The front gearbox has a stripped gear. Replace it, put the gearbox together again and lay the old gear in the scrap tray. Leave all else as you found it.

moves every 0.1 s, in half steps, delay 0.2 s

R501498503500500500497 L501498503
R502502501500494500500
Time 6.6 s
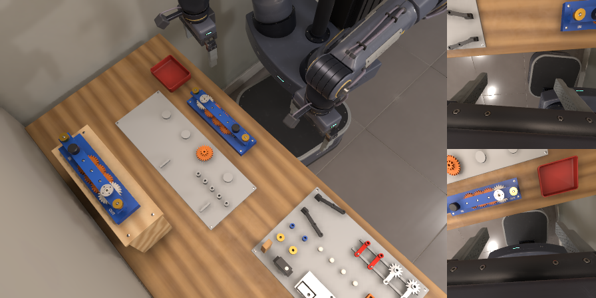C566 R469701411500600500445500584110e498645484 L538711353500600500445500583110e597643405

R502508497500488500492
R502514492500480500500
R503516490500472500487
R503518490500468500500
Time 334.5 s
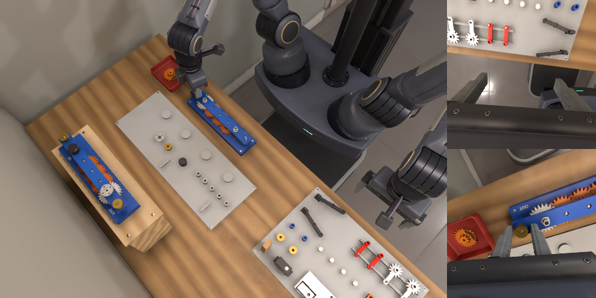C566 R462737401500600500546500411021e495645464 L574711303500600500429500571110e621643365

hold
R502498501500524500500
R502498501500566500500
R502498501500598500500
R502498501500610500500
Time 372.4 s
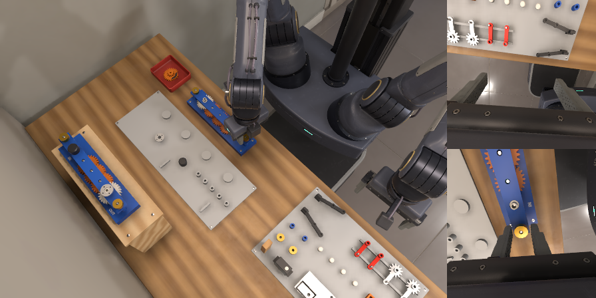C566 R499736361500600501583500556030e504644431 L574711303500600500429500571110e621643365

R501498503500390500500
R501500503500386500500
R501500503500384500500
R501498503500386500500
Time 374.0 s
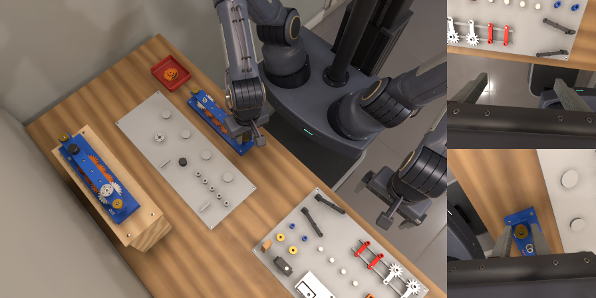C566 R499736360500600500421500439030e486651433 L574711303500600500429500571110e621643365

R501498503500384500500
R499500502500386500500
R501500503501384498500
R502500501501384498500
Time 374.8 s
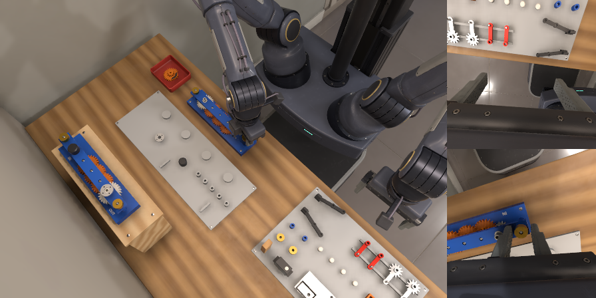C566 R499736361500600501575500434030e474659432 L574711303500600500429500571110e621643365

R501500503500430500500
R501498503500472500500
hold
hold
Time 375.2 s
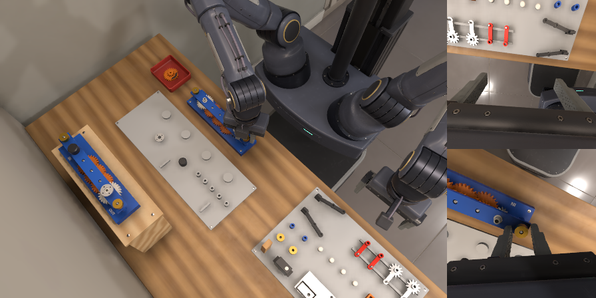C566 R499736361500600501595500470030e471662432 L574711303500600500429500571110e621643365

hold
R502500501500502500487
hold
R501498503500500500500
R499498502
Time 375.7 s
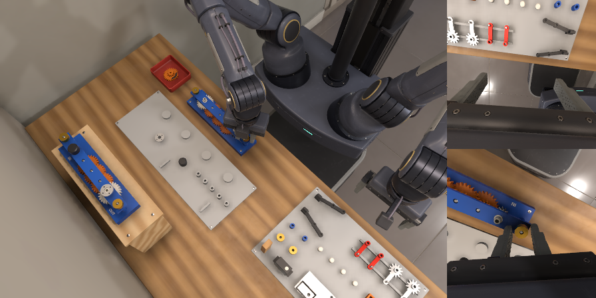C566 R499736361500600501595500469030e471662432 L574711303500600500429500571110e621643365

hold
hold
R502500501500524500500
R502500501500568500500
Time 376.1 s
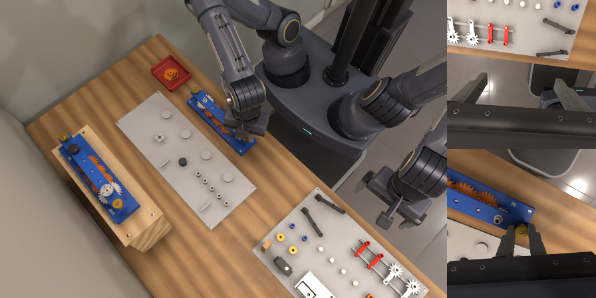C566 R499736361500600501595500468020e471662432 L574711303500600500429500571110e621643365

R501500503500602500500
R501498503499616502500
R501498503499614502500
R501498503499616502500
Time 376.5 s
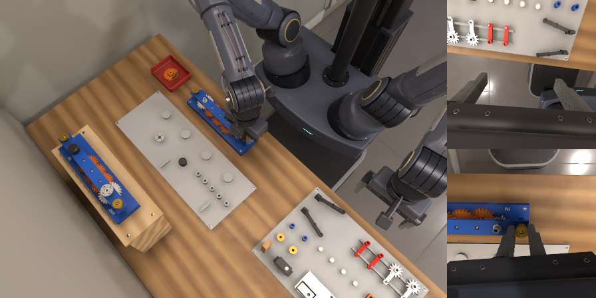C566 R499736361501600501560500420020e476658432 L574711303500600500429500571110e621643365

R501498503500616500500
R502498501500614500500e522486499
R502498501500614500500
R501498503500616500500
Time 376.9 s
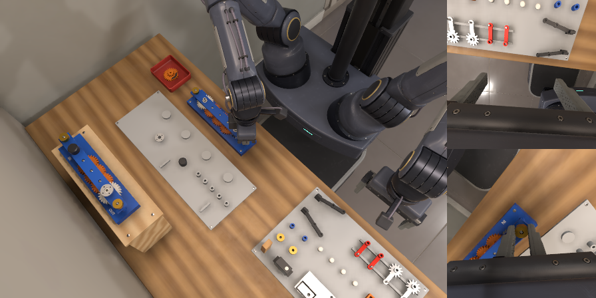C566 R499736361501600500481500402020e481653433 L574711303500600500429500571110e621643365

R501498503500616500500
R501498503500614500500
R502498501502614501500
R502498501502616501500
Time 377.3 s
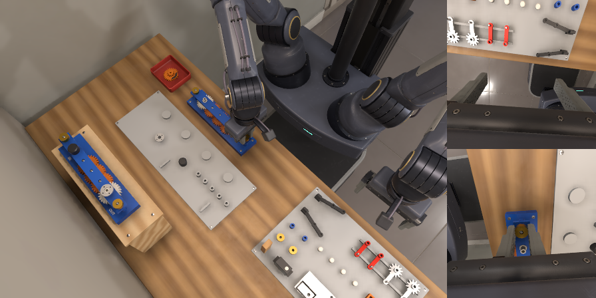C566 R499736361501600500415500448020e486650433 L574711303500600500429500571110e621643365

R502498501500616500500
R501498503499614502500
R501498503499614502500
R502498501500616500500
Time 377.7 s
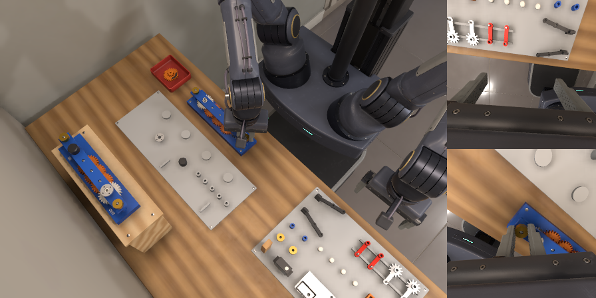C566 R499736361500600500404500527020e492648433 L574711303500600500429500571110e621643365

R502498501500616500500
R502500501500614500500
R501498503499616502500e517494498
R499498502499616502500
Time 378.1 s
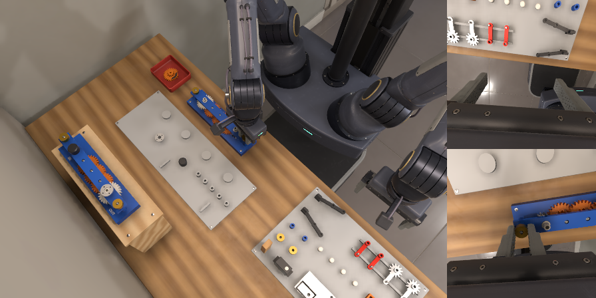C566 R499736361500600500456500590020e497646432 L574711303500600500429500571110e621643365

R499498502500614500500
R499498502500616500500
R501498503500616500500
R501498503499614502500
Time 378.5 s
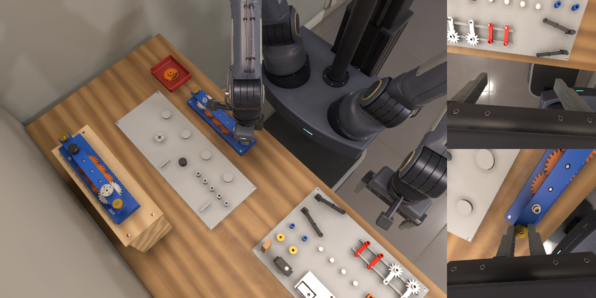C566 R499736361500600501537499593020e501645431 L574711303500600500429500571110e621643365

R501498503499590502500
R501498503500546500500
hold
hold
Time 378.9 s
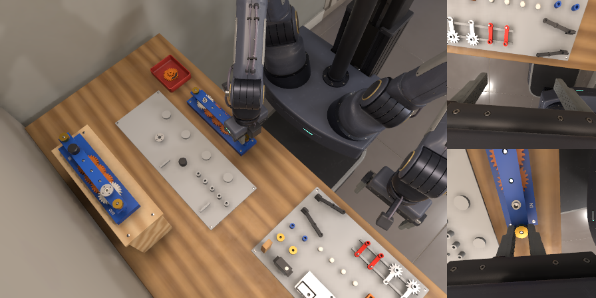C566 R499736361500600501583500555020e505643431 L574711303500600500429500571110e621643365

R501498503500500500510
hold
hold
hold
hold
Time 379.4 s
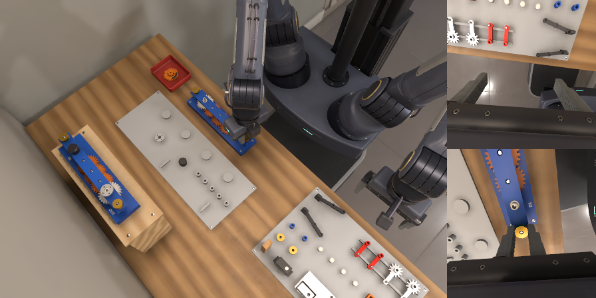C566 R499736361500600501584500555027e505643431 L574711303500600500429500571110e621643365

hold
R499500502500492500500
R499500502500454500500
R499500502500414500500
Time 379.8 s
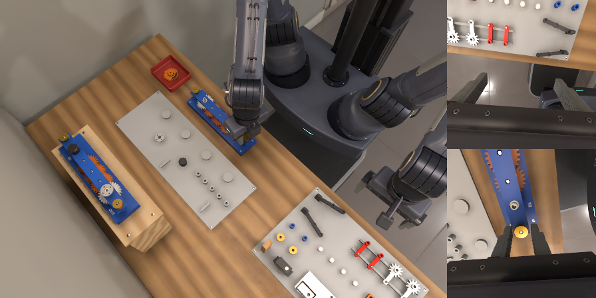C566 R499736361500600501583500556030e504644431 L574711303500600500429500571110e621643365

R502498501500394500500
R502498501500388500500
R501498503498388499500
R501500503498386499500
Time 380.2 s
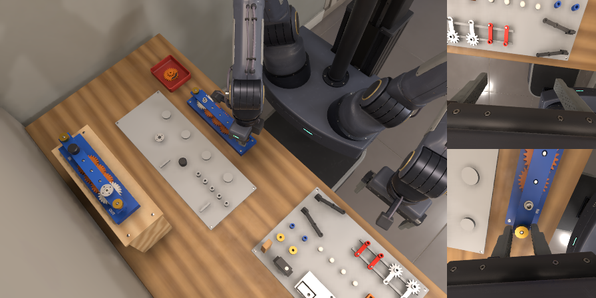C566 R499736360499600501528499596030e501645431 L574711303500600500429500571110e621643365

R501500503500390500500
R501500503500388500500
R499498502500390500500
R501498503500388500500
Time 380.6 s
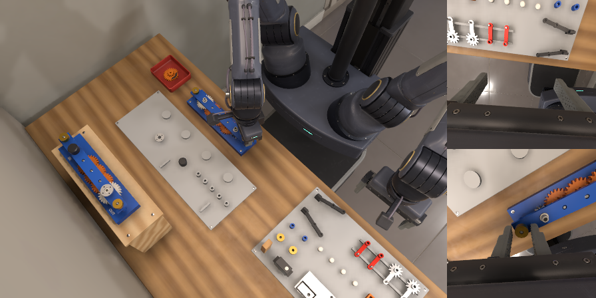C566 R499736361500600500450500587030e496646432 L574711303500600500429500571110e621643365

R502498501500388500500e472512500
R501500503500388500500
R499500502500390500500
R501498503500386500500
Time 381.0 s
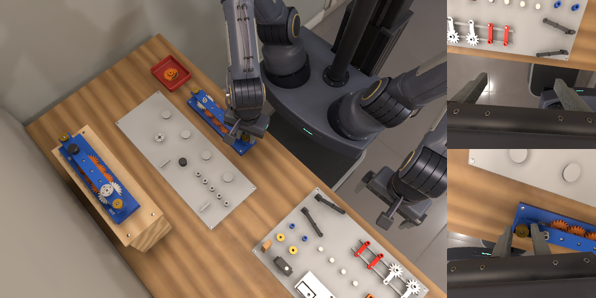C566 R499736360500600500403500524030e491648433 L574711303500600500429500571110e621643365

R502498501500386500500
R499500502500388500500
R499500502500390500500
R499498502500388500500
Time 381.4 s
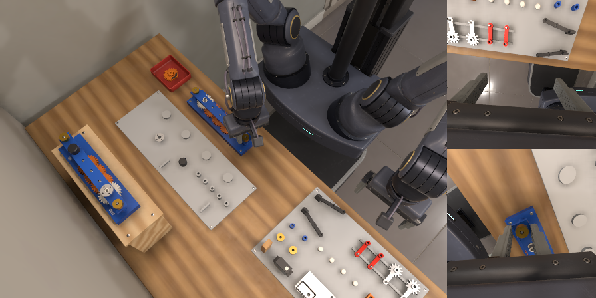C566 R499736360500600500416500447030e486650433 L574711303500600500429500571110e621643365

R501498503500390500500
R501500503500388500500
R501500503500388500500e469522498
R501500503500390500500
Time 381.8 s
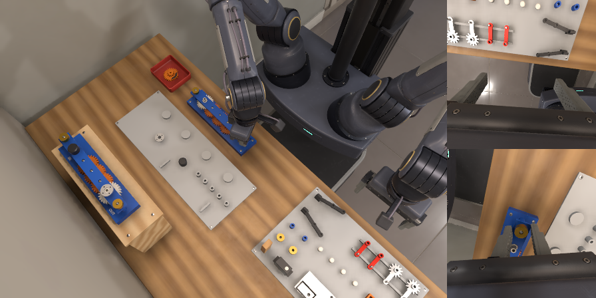C566 R499736361500600500481500402030e481653433 L574711303500600500429500571110e621643365

R500498500500388500500
R502498501500386500500
R502498501500388500500
R501500503500396500500
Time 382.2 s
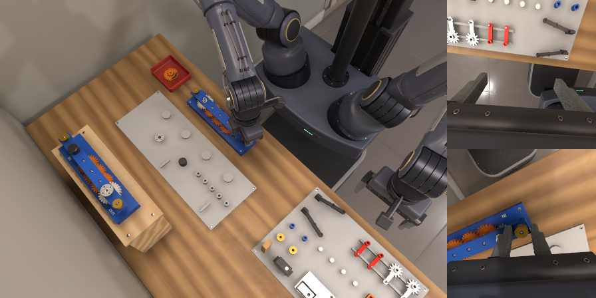C566 R499736360500600501557501418030e475658432 L574711303500600500429500571110e621643365

R501500503500432500500
R501500503500474500500
hold
hold
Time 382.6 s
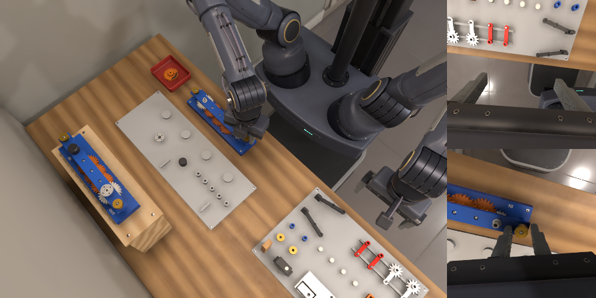C566 R499736361500600501589501455030e472661432 L574711303500600500429500571110e621643365

R499498502500500500487
hold
hold
hold
R501500503
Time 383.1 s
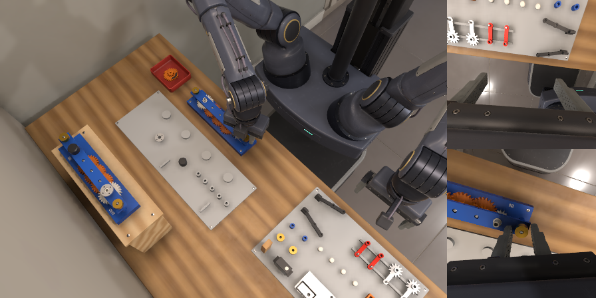C566 R499736361500600501590501456022e472661432 L574711303500600500429500571110e621643365

hold
R501500503500508500500
R501500503500546500500
R501500503500588500500
R501500503500610500500
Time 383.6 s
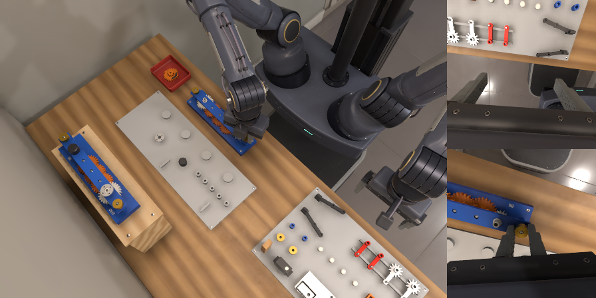C566 R499736361500600501587501451021e473660432 L574711303500600500429500571110e621643365

R501500503500614500500
R502500501500612500500
R502500501500614500500e522484501
R502500501499616502500
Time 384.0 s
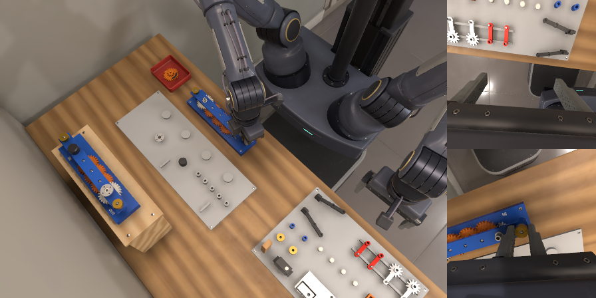C566 R499736361500600501529501404021e479655433 L574711303500600500429500571110e621643365

R502500501499614502500
R502500501500614500500
R502500501500614500500
R502500501500612500500
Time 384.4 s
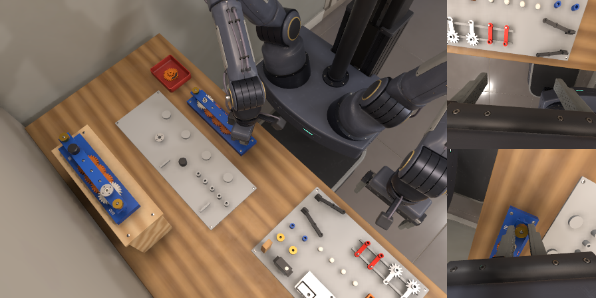C566 R499736361500600500440500420021e484652433 L574711303500600500429500571110e621643365

R502500501500614500500
R502500501500614500500
R500500500499616502500
R500500500499612502500
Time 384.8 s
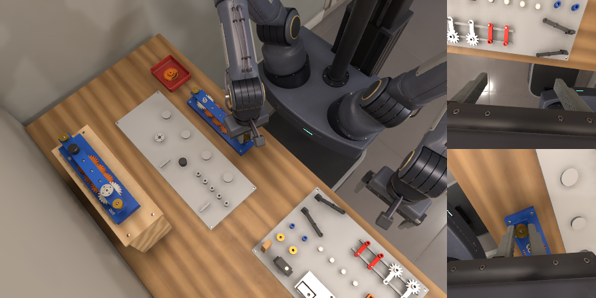C566 R499736361500600500402500479021e489649433 L574711303500600500429500571110e621643365

R500498500499614502500
R500498500500612500500e516494500
R500498500499616502500
R500498500499614502500
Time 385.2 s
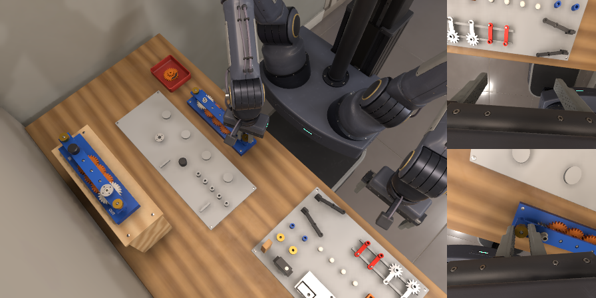C566 R499736361500600500417500556021e494647432 L574711303500600500429500571110e621643365

R499500502499614502500
R500500500499616502500
R500500500499614502500
R500500500499612502500
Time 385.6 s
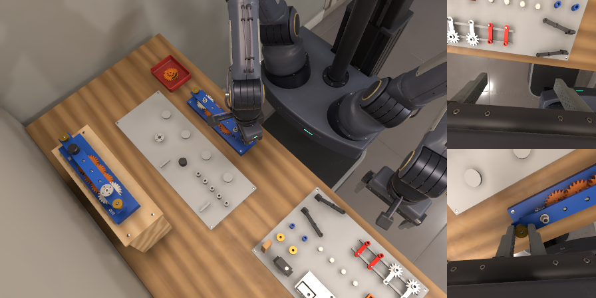C566 R499737361500600501485499599021e499645432 L574711303500600500429500571110e621643365

R499500502500612500500
R499500502499614502500
R499500502499606502500
R501500503499568502500
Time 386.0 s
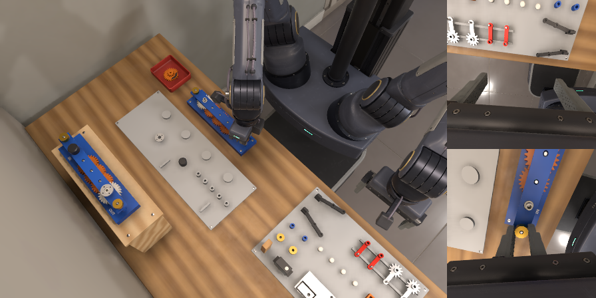C566 R499737361500600501570499572021e504644431 L574711303500600500429500571110e621643365

hold
R501498503500504500500
hold
hold
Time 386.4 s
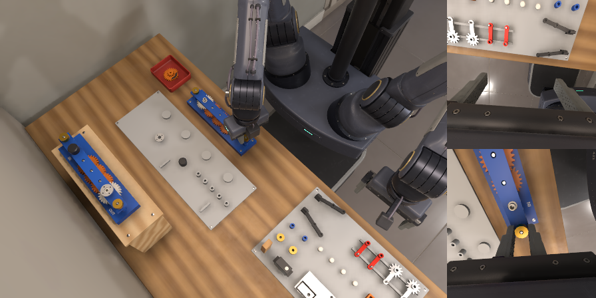C566 R499737361500600501588500547021e506644430 L574711303500600500429500571110e621643365

R501498503500500500515
R501498503500500500509
hold
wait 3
R499500502498492499500
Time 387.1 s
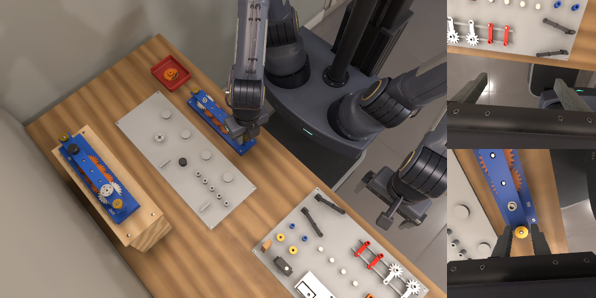C566 R499736361500600501588500547030e506644430 L574711303500600500429500571110e621643365

R499500502498456499500
R499500502500414500500
R502498501500392500500
R502498501500390500500
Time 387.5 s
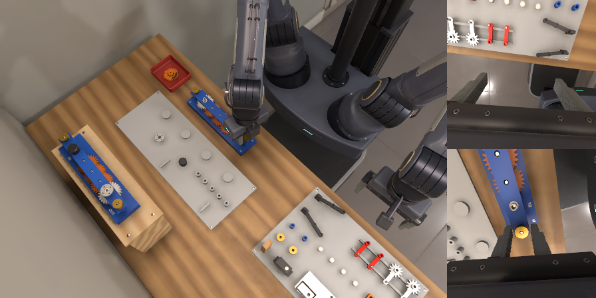C566 R498737361500600501569500572030e504644431 L574711303500600500429500571110e621643365

R501498503500386500500e470508504
R501500503500386500500
R501500503500388500500
R501500503500388500500
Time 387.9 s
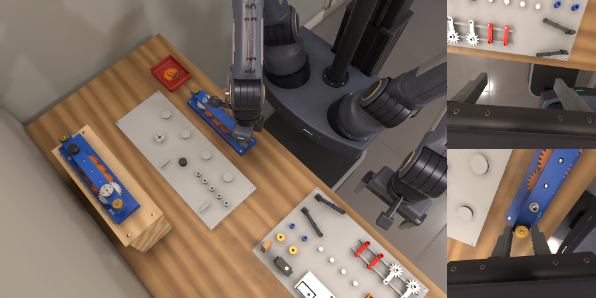C566 R499736361499600500507500600030e498645432 L574711303500600500429500571110e621643365

R501498503500388500500
R501500503501390498500
R499500502501390498500
R500498500500388500500
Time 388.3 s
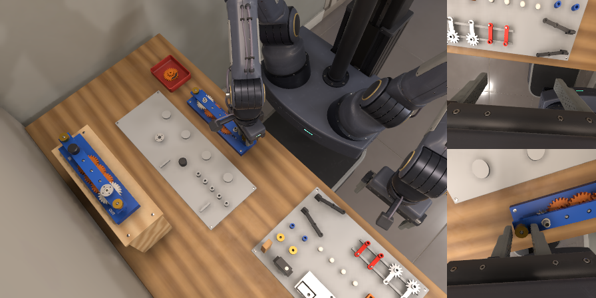C566 R499736361499600500433500574030e494647432 L574711303500600500429500571110e621643365

R500498500500388500500
R501500503500386500500
R501500503500388500500
R501498503500388500500
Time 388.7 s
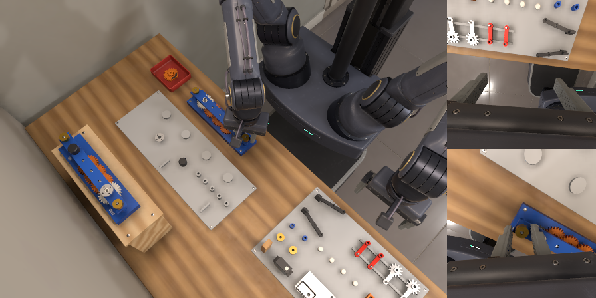C566 R499737360500600500400500503030e489649432 L574711303500600500429500571110e621643365

R501498503500390500500
R499498502500388500500e469516501
R501500503500390500500
R500500500500388500500
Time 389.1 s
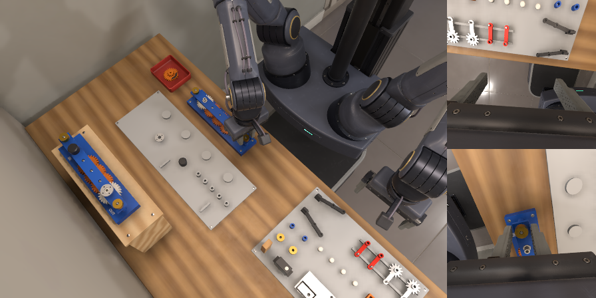C566 R499736361500600500436500423030e484652433 L574711303500600500429500571110e621643365

R501500503500386500500
R499498502500390500500
R501498503501390498500
R501500503501388498500
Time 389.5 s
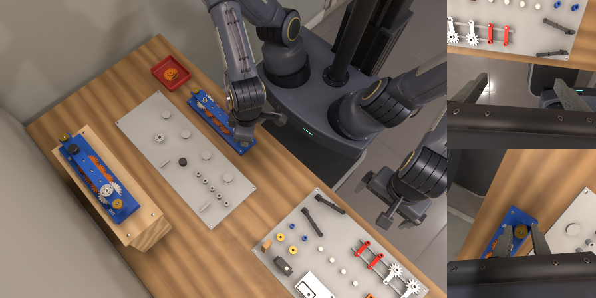C566 R499737361500600500501500400030e479655433 L574711303500600500429500571110e621643365

R501500503500386500500
R501500503498396499500
R500498500498432499500
R500498500500474500500
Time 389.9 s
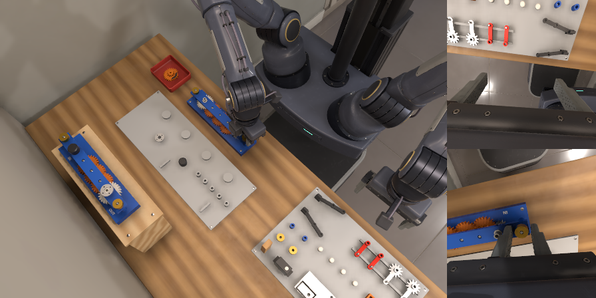C566 R499737361500600501573501431030e474659432 L574711303500600500429500571110e621643365

hold
R501500503
hold
R501500503500500500487
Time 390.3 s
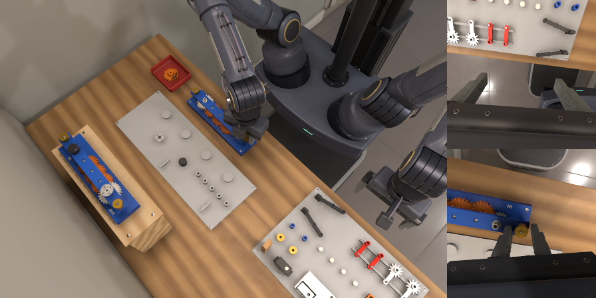C566 R499737360500600501585500448030e473660432 L574711303500600500429500571110e621643365

R501498503
hold
hold
hold
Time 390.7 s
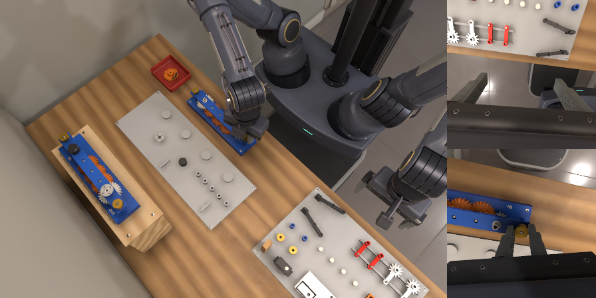C566 R499737361500600501585500448021e473660432 L574711303500600500429500571110e621643365

hold
R501498503500524500500e500500500
R501498503500568500500
R501498503500600500500
R501498503499610502500
R501498503499612502500
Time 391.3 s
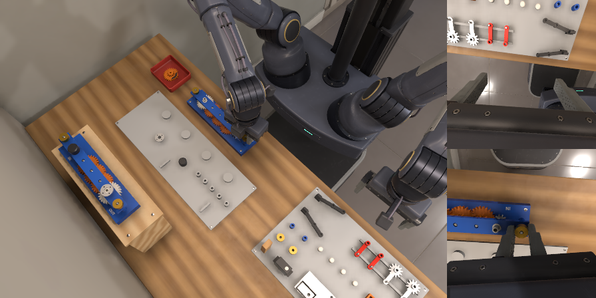C566 R499737361500600501565500424021e475658432 L574711303500600500429500571110e621643365

R501498503500614500500
R501498503500614500500
R501498503500614500500
R502498501500612500500
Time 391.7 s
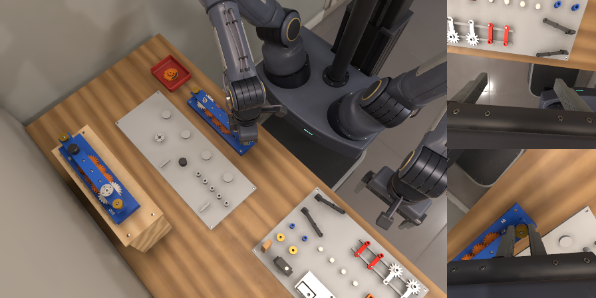C566 R499737361500600500490500401021e481653433 L574711303500600500429500571110e621643365

R502498501500612500500
R502498501500614500500
R502498501500614500500
R502498501500614500500
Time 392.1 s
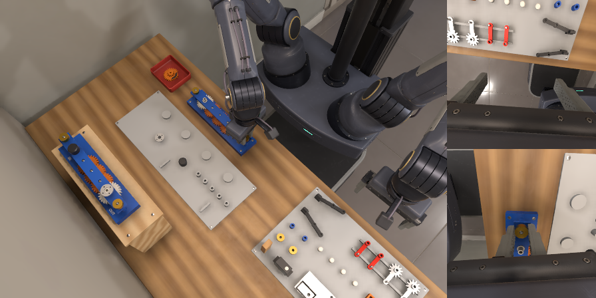C566 R499737361500600500421500439021e487650433 L574711303500600500429500571110e621643365

R502498501500614500500e517492498
R502498501500614500500
R502498501500612500500
R501498503500614500500
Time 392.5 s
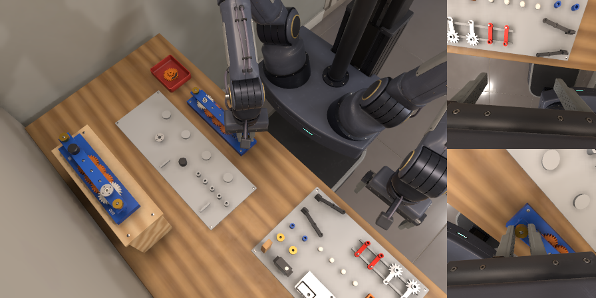C566 R499737361500600500401500516021e491648432 L574711303500600500429500571110e621643365

R501498503500614500500
R501498503499590502500
R501498503499548502500
R501498503500514500500
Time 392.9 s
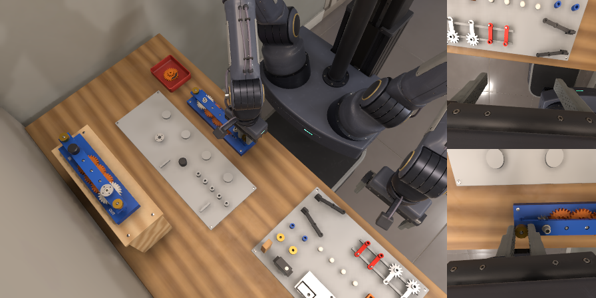C566 R499737361500600500443500582020e496646432 L574711303500600500429500571110e621643365

hold
hold
R501498503500514500506
R501498503500528500500
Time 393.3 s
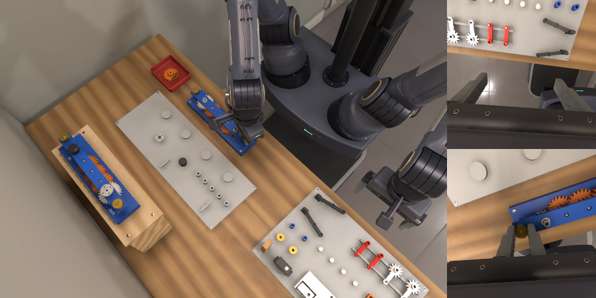C566 R499737361499600500453500588020e496646432 L574711303500600500429500571110e621643365

R501498503500536500500
R501498503500538500500
R501498503500538500500
R501498503500536500500
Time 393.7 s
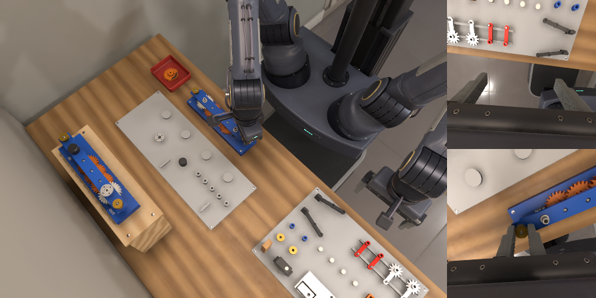C566 R499737361499600500471500596020e497646432 L574711303500600500429500571110e621643365

R501498503500536500500
R502498501500534500500
R502498501500526500500
R502498501500518500500
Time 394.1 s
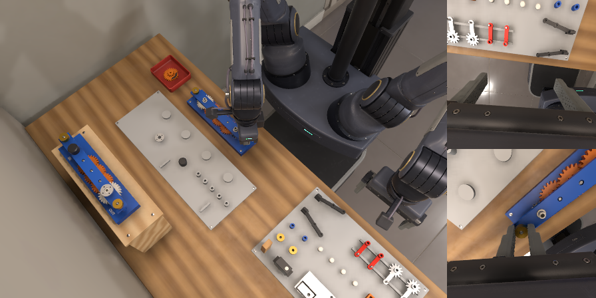C566 R499737361499600500499500600020e499645432 L574711303500600500429500571110e621643365

R502498501500514500500
R502498501500514500500
R502498501500512500500
R502498501500512500500
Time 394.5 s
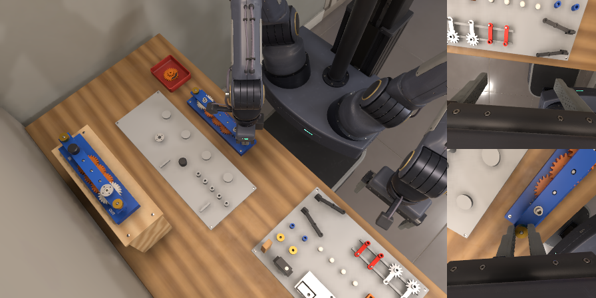C566 R499737361499600500509500600020e500645431 L574711303500600500429500571110e621643365

R502498501500512500500
R502498501500514500500
R502498501500514500500
R502498501498512499500
